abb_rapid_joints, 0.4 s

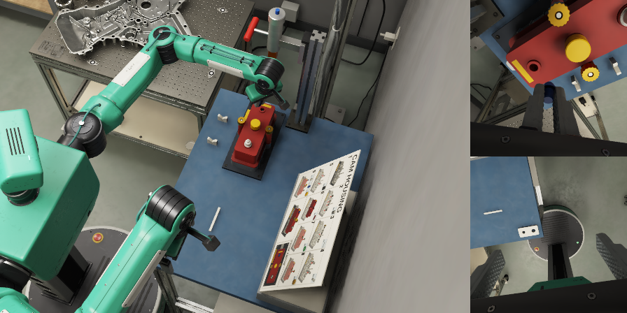R joints 126 15 -79 77 -57 115 -107, 501 -17 524, 0 0 -100, 0 -100 0, 110. L joints 86 81 -75 91 83 -111 -34, 485 629 197, -15 13 -98, -67 -74 0, 11. Torso joints 624. Base. Camera 747 -351 1672, -16 45 -88, 94 34 1
T_ROB_R: MoveAbsJ [126.4,14.7,-79.4,77.0,-57.2,114.7,-107.0], vmax, fine, tool0;
T_ROB_R: g_MoveTo 110.0;
T_ROB_L: MoveAbsJ [86.4,81.1,-75.4,91.2,83.1,-110.8,-33.8], vmax, fine, tool0;
T_ROB_L: g_MoveTo 11.5;
Set_torso [623.5];
Set_base [0.0,0.0,0.0];

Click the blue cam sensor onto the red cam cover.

T_ROB_R: MoveAbsJ [126.4,14.8,-79.4,77.1,-57.2,114.7,-107.0], vmax, fine, tool0;
T_ROB_L: MoveAbsJ [83.2,80.9,-76.6,87.7,80.7,-105.6,-39.7], vmax, fine, tool0;
T_ROB_L: g_MoveTo 0.4;
Set_base [-0.1,0.0,0.0];
